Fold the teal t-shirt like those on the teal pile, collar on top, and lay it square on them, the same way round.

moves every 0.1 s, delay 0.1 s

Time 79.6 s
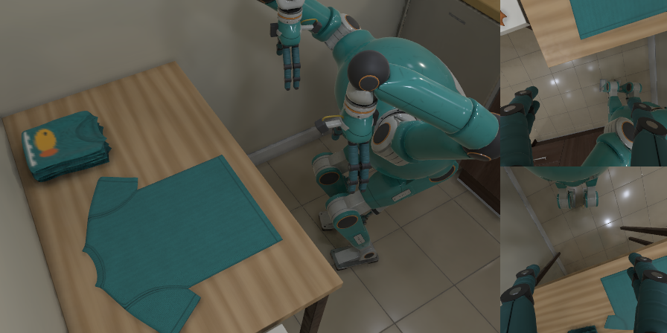C550 R526688496500600500517500402126t500425646i512574647m488574647e513665561 L553682408500600500482500598126t500575645i512426647m488426647e618661404

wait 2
R500501500 L500501500
Re499498501 Le502497498
Re499496502 Le503495497
Re499495503 Le503494496
Re498495503 Le503494496
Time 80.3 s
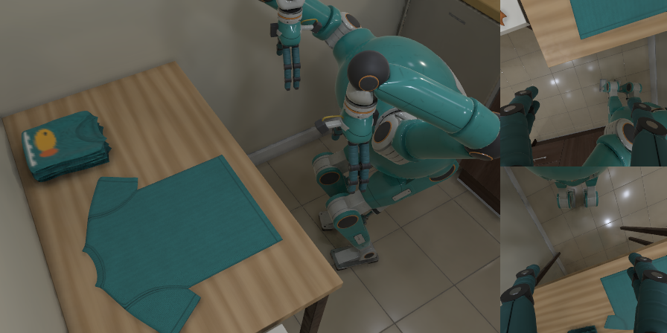C550 R526688496500600500517500402126t500425646i512574647m488574647e513664561 L553682408500600500482500598126t500575645i512426647m488426647e619659404

Re498493504 Le504492496
Re498492504 Le504491495
R500501500e498492504 Le504490495
Re498491504 Le504489495
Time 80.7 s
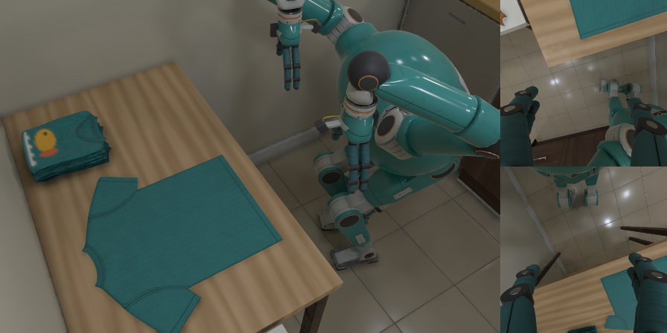C550 R526688496500600500517500401126t500425646i512574647m488574647e512661562 L553682408500600500482500598126t500575645i512426647m488426647e620656402

Re498490504 Le504488494
Re498490504 L500501500e504488494
Re498490504 Le504488495
Re498490504 Le504487495
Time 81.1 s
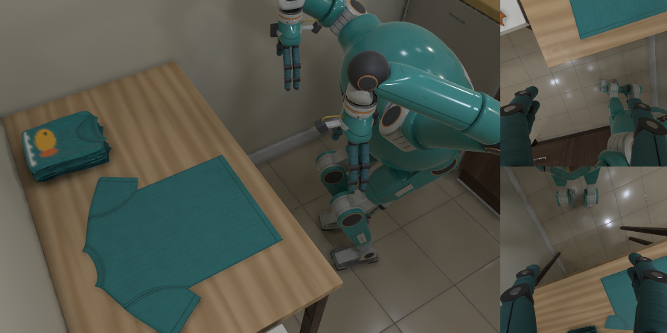C550 R526688496500600500517500401126t500425646i512574647m488574647e511657564 L553682408500600500482500598126t500575645i512426647m488426647e622651399

Re498489504 Le504486495
Re498488504 Le504486495
Re499488504 Le504485496
Re499489504 Le503485496
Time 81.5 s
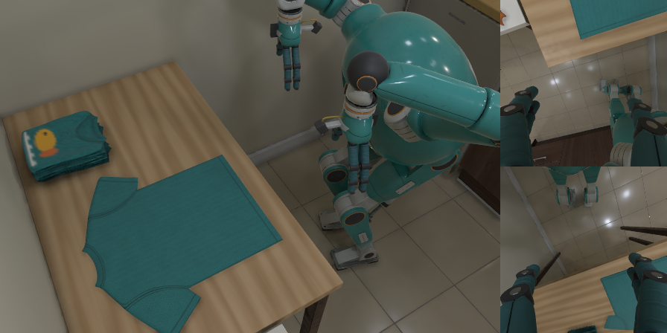C550 R526688496500600500517500402126t500425646i512574647m488574647e510652566 L553682408500600500482500598126t500575645i512426647m488426647e624645397

Re499488503 Le503485496
Re500487503 Le503484496
Re500487503 Le502483496
Re501486503 Le502483496
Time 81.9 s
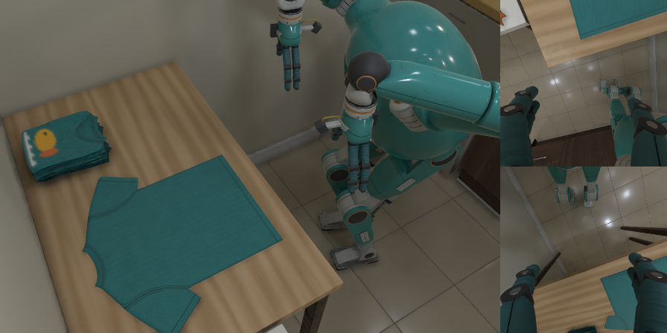C550 R526688496500600500517500401126t500425646i512574647m488574647e510647567 L553682408500600500482500598126t500575645i512426647m488426647e625638395

Re502486503 Le502483496
Re502486503 Le501484495
Re503487503 Le500485494
R500500500e503489502 L500499500e500488495
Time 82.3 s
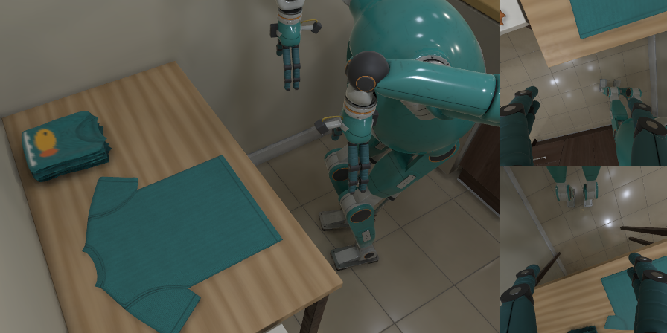C550 R526688496500600500517500402126t500425646i512574647m488574647e511640568 L553683408500600500482500598126t500575645i512426647m488426647e626631393

R500499500e503490502 Le500491496
Re503492502 Le500494496
R500498500
Re502495501 L500499500e500496498
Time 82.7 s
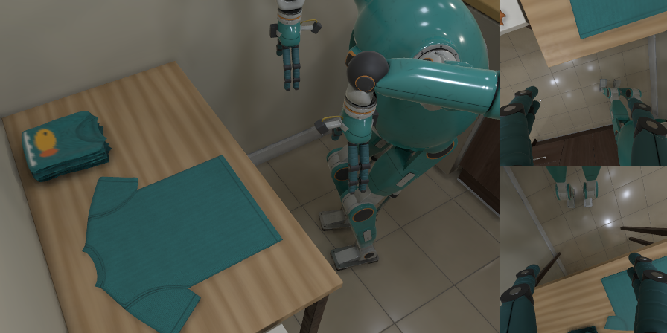C550 R526688496500600500517500401126t500425646i512574647m488574647e512636569 L553682408500600500482500598126t500575645i512426647m488426647e626627391

hold
hold
hold
hold
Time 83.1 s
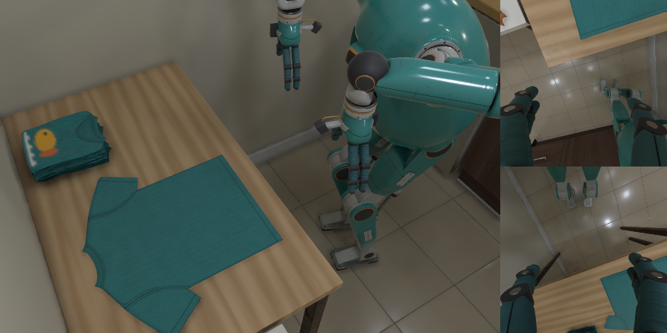C550 R526689496500600500517500402126t500425646i512574647m488574647e512635569 L553683408500600500482500598126t500575645i512426647m488426647e625626391

hold
hold
hold
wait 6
B505502503
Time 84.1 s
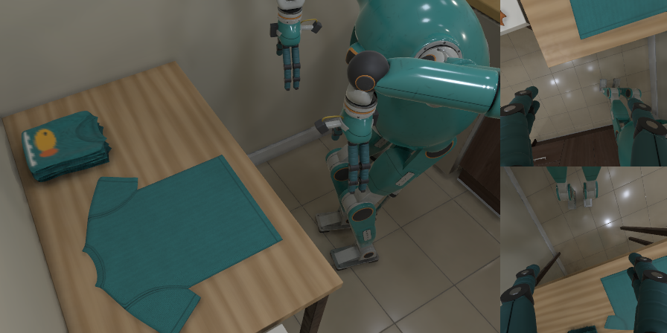C550 R526688496500600500517500402126t500425646i512574647m488574647e513635569 L553682408500600500482500598126t500575645i512426647m488426647e626626391

B514506509
B525511516
B535516522
B543520527
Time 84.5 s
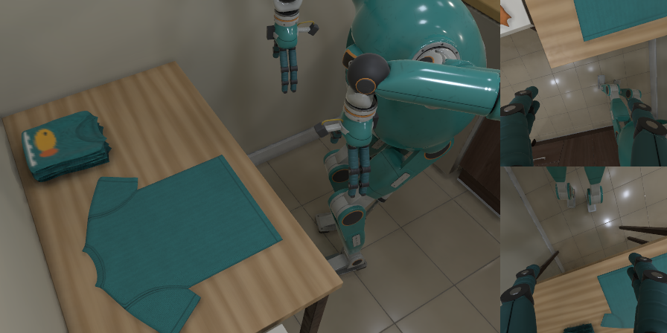C550 R522688491500600500520500402126t500425646i512574647m488574647e506635563 L551682404500600500480500598126t500575645i512426647m488426647e624626388

B550524532
B555526535
B558527538
B558528538
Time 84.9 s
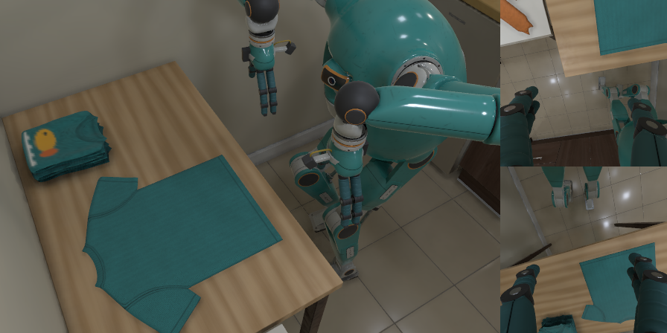C550 R506688468500600500529500404126t500425646i512574647m488574647e484635539 L543682384500600500471500596126t500575645i512426647m488426647e618626375

B559529538
B557527537
B553525535
B548523531
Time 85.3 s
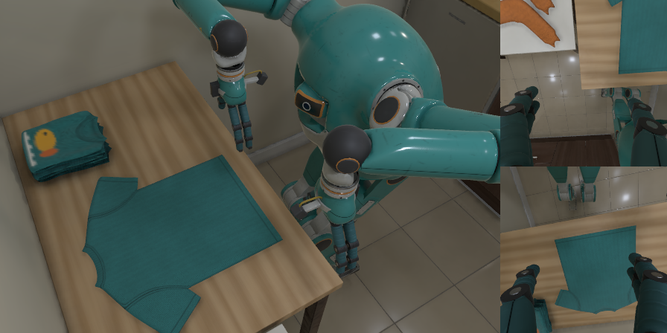C550 R490688438500600500540500408126t500425646i512574647m488574647e460635507 L536682359500600500460500592126t500575645i512426647m488426647e611626359

B541519526
B532515521
B523510515
B513506509
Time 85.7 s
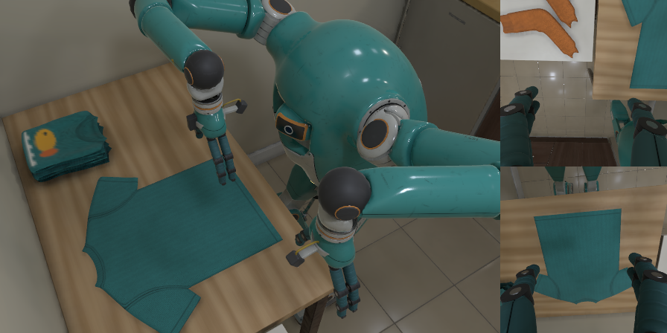C550 R480688416500600500547500412126t500425646i512574647m488574647e445635482 L533683341500600500453500588126t500575645i512426647m488426647e608626348

hold
hold
hold
hold
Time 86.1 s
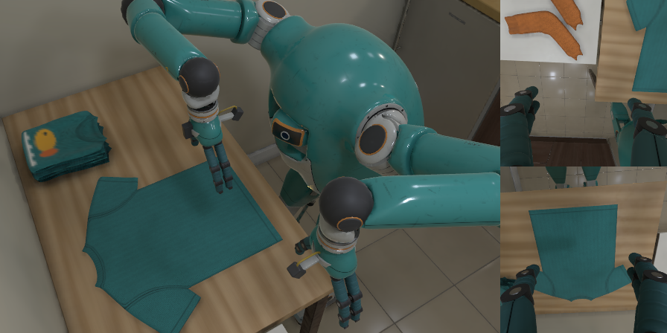C550 R479688412500600500549500413126t500425646i512574647m488574647e443635477 L533682338500600500451500587126t500575645i512426647m488426647e608626345

hold
hold
hold
hold
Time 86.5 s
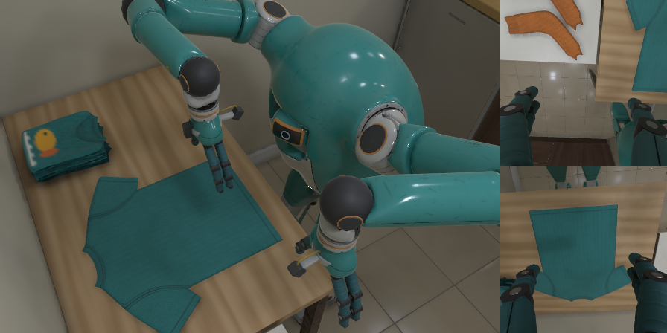C550 R479688412500600500549500413126t500425646i512574647m488574647e443635477 L534682338500600500451500587126t500575645i512426647m488426647e608626346

R503502498500503500500t500501500i500499500m500499500 L493503501500502500500t500499500i500501500m500501500
R506505496500506500500t500506503i500495502m500495502 L486506502500504500500t500493503i500505502m500505502
R508506495500507500500t500503500i500497500m500497500 L481508502500504500500t500497500i500503500m500503500
R510506496500508500500t500508500i500492500m500492500 L479508501500505500500t500492500i500508500m500508500
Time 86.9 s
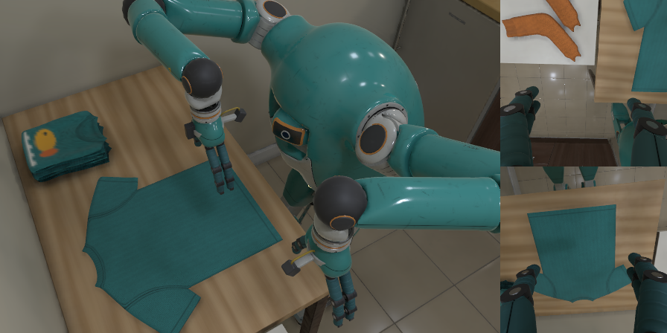C550 R480689411500600500545500411126t500426646i512572647m488572647e443635476 L531683339500600500454500589126t500574646i512427647m488427647e605629342

R511507495500509500500t500505501i500497501m500497501 L478509502500506500500t500496501i500503501m500503501
R512508494500510500500t500513503i500491502m500491502 L476511503500507500500t500487503i500510503m500510503
R512509493500511500500t500502499i500496499m500496499 L474512503500507500500t500497499i500504499m500504499
R512510494500512500500t500506497i500493498m500493498 L472512504500507500500t500494497i500508498m500508498e462533484
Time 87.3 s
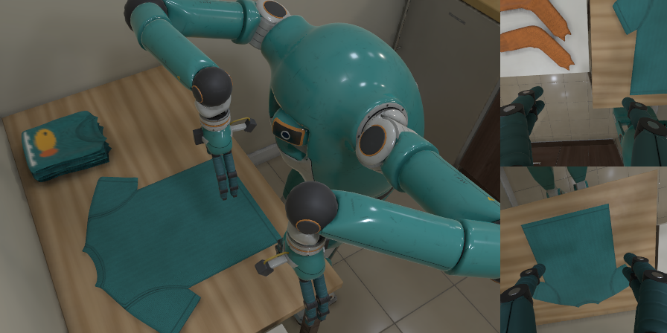C550 R485692409500600500532500405114t500435648i512566648m488566648e445635472 L521688340500600500462500592115t500566648i512433648m488433648e593647329

R513510494500513500500t500503497i500494498m500494498 L471513505500508500500t500497497i500505497m500505497e467518490
R514511494500513500500t500507499i500491499m500491499 L471514504499509500500t500494499i500508499m500508499e470508495
R514512493499514500500t500507500i500489500m500489500 L471515504499510501500t500493500i500510500m500510500e472506497
R515512492499515500500t500508500i500488500m500488500 L470515504500510501500t500492500e472507498
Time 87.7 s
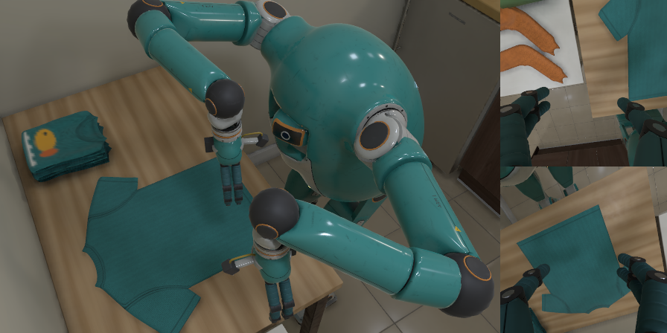C550 R491697406500600501514501401098t500442646i512557647m488557647e448635467 L509693342501600500473500596098t500558646i512443646m488443646e577657324

R514516493500516499500t500507500i500490500m500490500 L470518504501510500500t500493500i500511500m500511500e472508498
R513512492500516500500t500507500i500493500m500493500e508501488 L468515503500510501500t500493500e471506500
R514513493500517500500t500506500i500495500m500495500 L470516504500511500500t500493500i500510500m500510500
R514512494499517500500t500507500i500495500m500495500 L471515504499511501500t500493500i500508500m500508500
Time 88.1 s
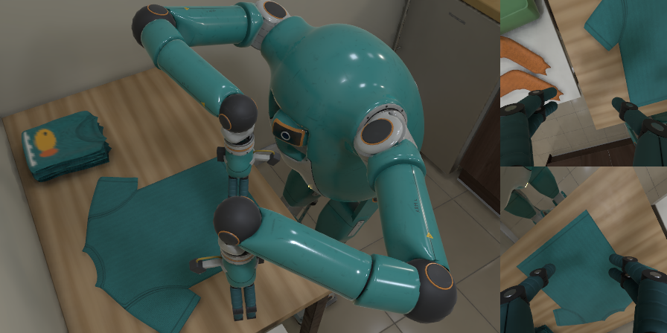C550 R497703403500600500490501401077t500450646i512544647m488544647e451637461 L495701343501600500488500599078t500550646i512455647m488455647e565661323

R513517494500517500500t500508500i500495500m500495500 L472520503500511501500t500493500i500505500m500505500
R512516494500517500500t500509500i500492500m500492500 L473518503500511501500t500492500i500505500m500505500
R512516494500518500500t500511500i500495500m500495500 L475518503500511500500t500491500i500505500m500505500
R511517495500518500500t500510500i500495500m500495500 L477518504500511500500t500489500i500505500m500505500
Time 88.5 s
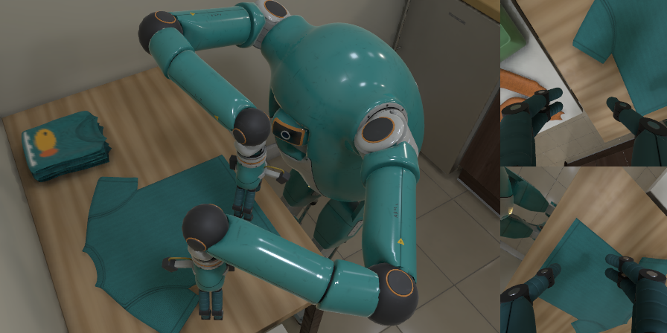C550 R503709400500600500464500407062t500459646i512539647m488539647e455637456 L483708345500600500505500600063t500542646i512462647m488462647e553666325

R510517496499518500500t500505500i500495500m500495500 L479518503499512501500t500495500i500505500m500505500
R508516496499518500500t500505500i500495500m500495500e507502492 L481517502499512501500t500495500i500505500m500505500
R507516497500517500500i500495500m500495500 L483517502500511500500t500496500i500505500m500505500
R507515497500516500500t500506498i500496499m500496499 L485517502500510500500t500493498i500504499m500504499
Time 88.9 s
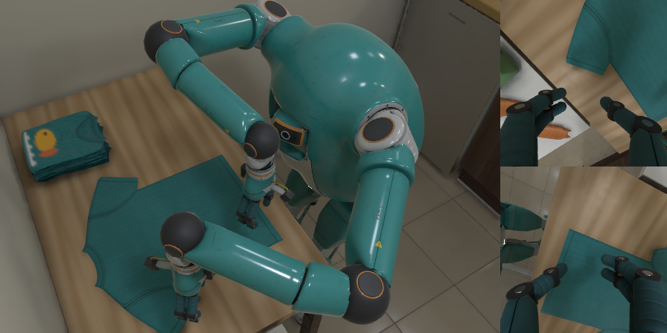C550 R507717398499600500440500420048t500468646i512533647m488533647e458639451 L473716346500600500523500597048t500533646i512467647m488467647e544671327

R505515498500514500500t500512497i500492498m500492498 L487517502500509501500t500486496i500510498m500510498
R504515498500512499500t500499500i500498500m500498500 L489517501500507501500t500499500i500501500m500501500
R504516499500509499500t500497501 L491516501500506500500t500504502
R504515499499506500500 L492515500500504500500t500507502i500497501m500497501
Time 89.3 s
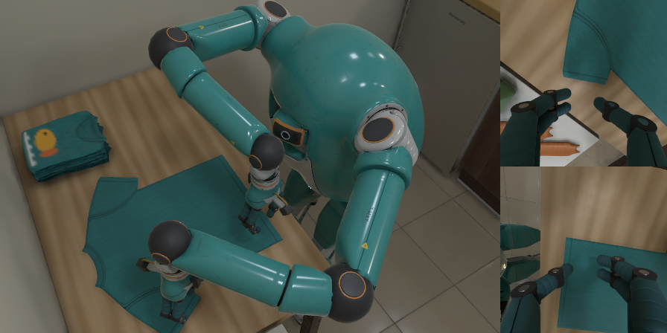C550 R509723397500600501424500435033t500476644i512526646m488526646e460642448 L467723347500600500536500593031t500523643i512475646m488475646e539675329

R503514499499505500500 L493515501500503500500
R503514499500505500500 L494514501500503500500
R502513499500505500500 L494513501500504500500
R502513499500504500500 L495512500500503501500
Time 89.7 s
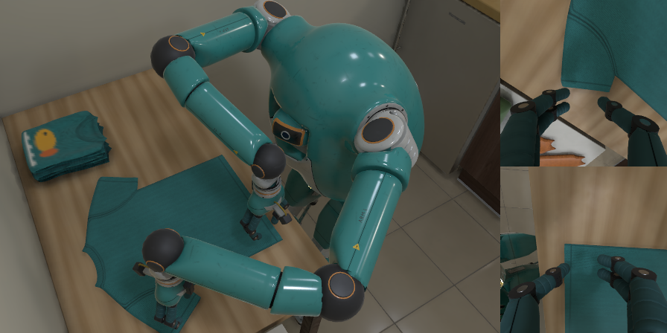C550 R511730397500600500419500442040t500471645i512528647m488528647e461645446 L464730347501600500541500591040t500529645i512472647m488472647e537678331

R501512500500504500500 L496512501500503501500
R501511500500504500500e503502497 L497511501
R501509499500503500500 L498509500500502500500
R500509499500503500500 L499508500500502500500
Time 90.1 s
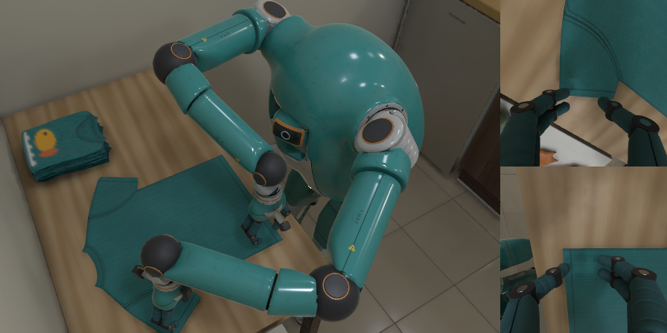C550 R511735396500600500415500447040t500471645i512528647m488528647e462648445 L462735348500600500545500589040t500530645i512472647m488472647e536680332

R500508500500503500500 L499508500500502500500
R500506500 L499506500
R500504500500501500500 L500503500500501500500
L500501500
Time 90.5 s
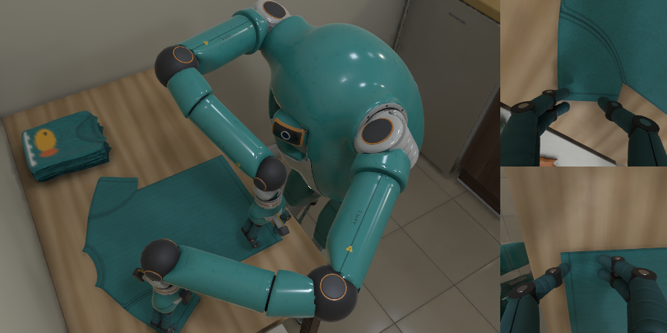C550 R511738396500600500413500450040t500471645i512528647m488528647e463649444 L462738347500600500547500588040t500530645i512472647m488472647e535682332

hold
hold
R500501500 L500501500
R500503500 L499503500
R500504500 L499505500
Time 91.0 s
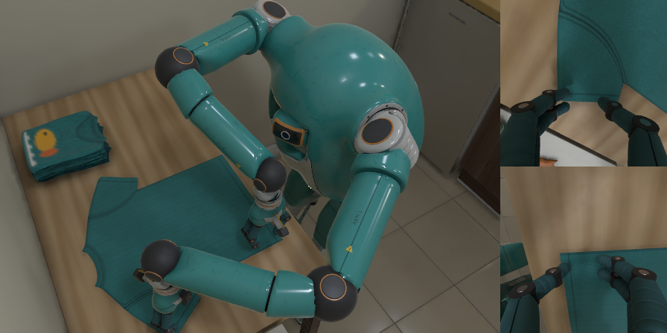C550 R511739396500600500413500451040t500471645i512528647m488528647e463650444 L462739347500600500548500588040t500530645i512472647m488472647e535682332

R500505501 L500506501
R500505501 L500506501
R501505500 L500505500499500500500
R500504500 L500505500
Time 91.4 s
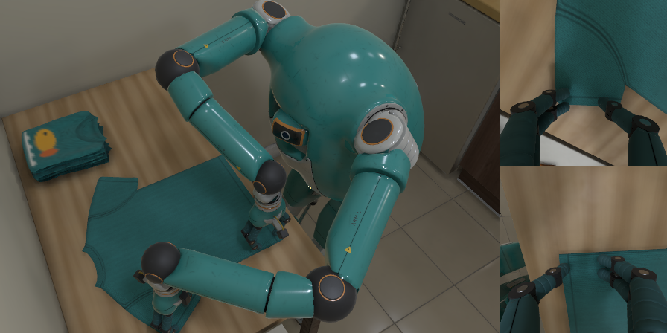C550 R512741396500600500413500451040t500471645i512528647m488528647e463651444 L462741348500600500548500588040t500530645i512472647m488472647e535683333

R500505500 L500506500
R500505500 L500506500
R500505500 L500505500
R500505500 L500505500
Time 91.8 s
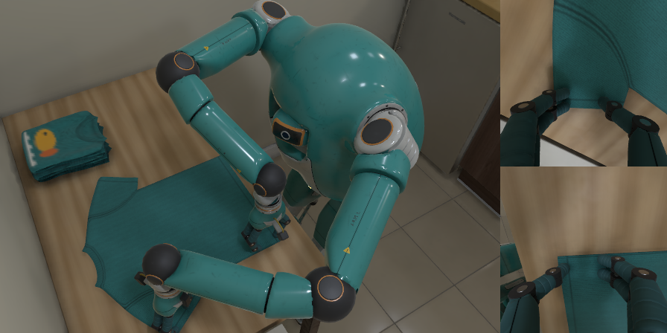C550 R512743396500600500413500451040t500471645i512528647m488528647e463653443 L462744348500600499548500588040t500530645i512472647m488472647e535684333

R500505500499500500500 L500506500
R500500500500500500500 L500500500
hold
Rt500499500 Lm500499500
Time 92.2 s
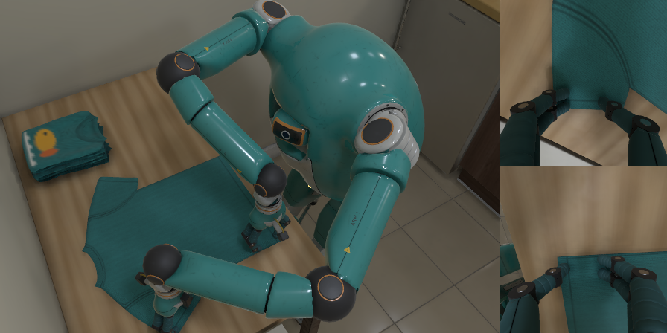C550 R512744396500600500413500451040t500471645i512528647m488528647e463653443 L462744348500600499548500588040t500529645i512472646m488472646e535685333

Rm500501500 Li500499500
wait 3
R500501501 L501501500
R500502501 L501502500
R500502500 L500503500i500499501
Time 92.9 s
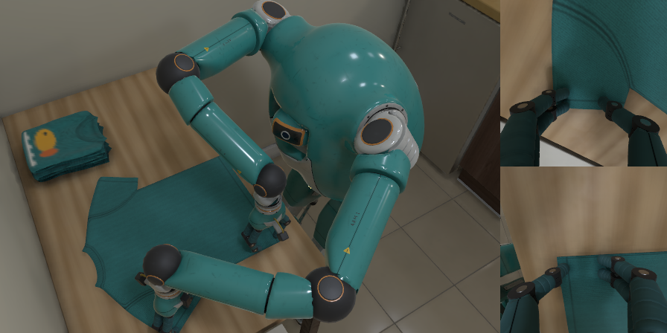C550 R512744397500600500413500451040t500470645i512528647m488528646e463653443 L462744348500600499548501588041t500529645i512471646m488471646e535685333

R500503500m500501501
R500503500500500500500
Ri500501500 L500504500m500500501
Lt500500501
Rt500501501i500499500m500499501 Lt500499501i500501501m500501501
R499503500t500504499i500497499m500497499 L500503500t500496499i500504499m500503499
Rt500511497i500491498m500491498 Lt500489497i500509498m500509498
R498503500t500520494i500484496m500484496 Lt500481494i500515496m500515496
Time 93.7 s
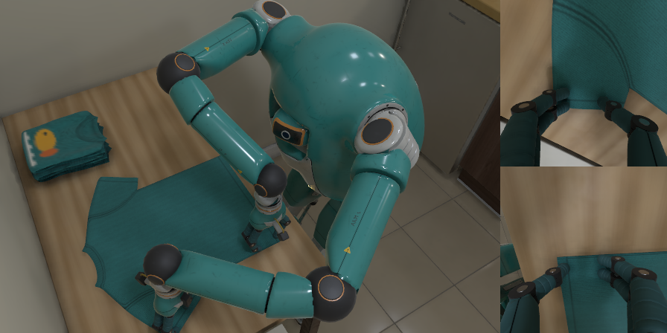C550 R512744397500600500413500451039t500471645i512528646m488528647e463653443 L462744348500600499548501588039t500529646i512472647m488472647e535685333

R498502500t500524491i500481494m500480494 Lt500480493i500516496m500516496
R499501499t500520492i500483495m500482495 Lt500482493i500516496m500515496
R499501499t500510497i500490498m500489498 L500501500t500491498i500509498m500509498
R499501500t500500502i500497501m500497501 L500502501t500499502i500504501m500503501
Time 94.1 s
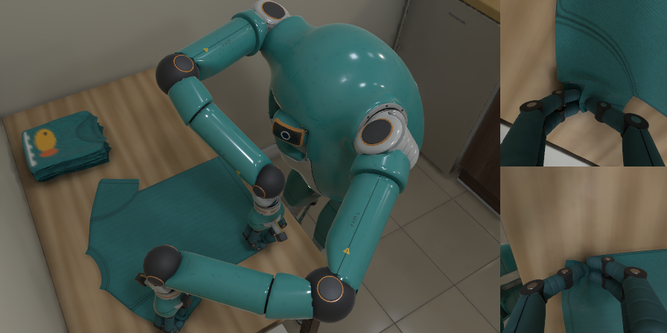C550 R511745396500600500413500451000t500494638i512510641m488510642e463654443 L462745348500600499548500588002t500508639i512489643m488488643e535685333

R498502500t500497504i500499502m500500502 L500503501t500503504i500499502m500500502
R498503499t500496503i500501501m500501501 L500503500t500505503i500498502m500498502
R498504499t500494504i500504503m500504503 L500504500t500507503i500495502m500496502
Rt500491504i500507503m500508504 Lt500509504i500493503m500493503
